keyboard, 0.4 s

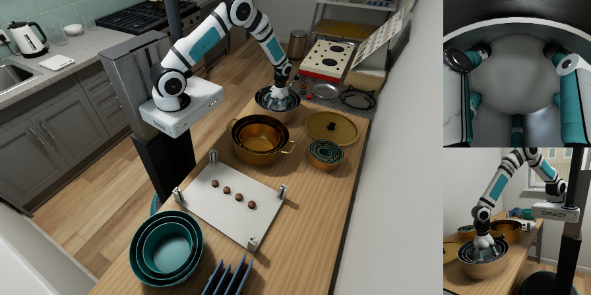R 286 804 1035, 0 100 0, 73 0 68, 115, tips 0 -64 150, 61 -18 153, 38 54 153, -38 54 152, -62 -19 153. Base. Camera 835, -2 74 67, 100 3 0

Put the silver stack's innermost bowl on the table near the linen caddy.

> r26 z43
